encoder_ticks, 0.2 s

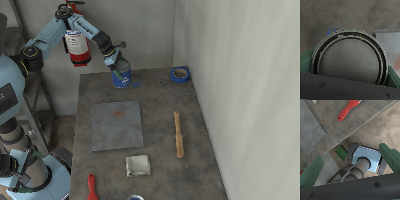R joints 94 32 -69 76 -73 94 -151, 521 -119 245, 0 46 -89, 34 -84 -43, 110. L joints 77 115 -73 125 78 -70 45, 297 563 135, 41 23 -88, 50 -87 0, 102. Torso joints 281. Camera 1180 -278 1158, -45 53 -72, 78 63 -1
3123,2411,1262,2916,1221,3113,333,110,2919,3354,1217,3474,2935,1252,2556,102,281

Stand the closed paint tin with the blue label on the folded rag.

3122,2412,1262,2916,1221,3113,332,110,2909,3291,1250,3478,2917,1210,2615,92,281
